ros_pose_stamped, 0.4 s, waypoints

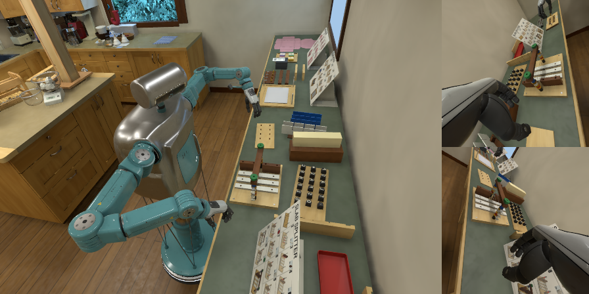R 358 -309 1074, 0 0 -100, 71 70 0, 33, tips 15 23 124, 22 70 125, 4 71 125. L 374 379 1122, 0 0 -100, -71 70 0, 49, tips 16 -14 124, 21 -79 125, 4 -79 125. Base. Camera 582 -832 1893, -25 73 -63, 96 25 -9
right_pose: {position: {x: 0.3582, y: -0.3095, z: 1.0744}, orientation: {x: 0.385, y: 0.923, z: 0.002, w: 0.001}}
right_gripper: {position: 0.0328}
right_thumb: {thumb_x: 0.0149, thumb_y: 0.0228, thumb_z: 0.1243}
right_index: {index_x: 0.0215, index_y: 0.0704, index_z: 0.1251}
right_middle: {middle_x: 0.0041, middle_y: 0.0708, middle_z: 0.1251}
left_pose: {position: {x: 0.3738, y: 0.3794, z: 1.1224}, orientation: {x: -0.385, y: 0.923, z: 0.000, w: 0.002}}
left_gripper: {position: 0.0494}
left_thumb: {thumb_x: 0.0156, thumb_y: -0.0145, thumb_z: 0.1238}
left_index: {index_x: 0.0214, index_y: -0.0789, index_z: 0.1252}
left_middle: {middle_x: 0.0042, middle_y: -0.0789, middle_z: 0.1252}
base: {forward: 0.0000, left: 0.0000, turn_left: 0.000}

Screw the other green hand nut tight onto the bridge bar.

finished: true
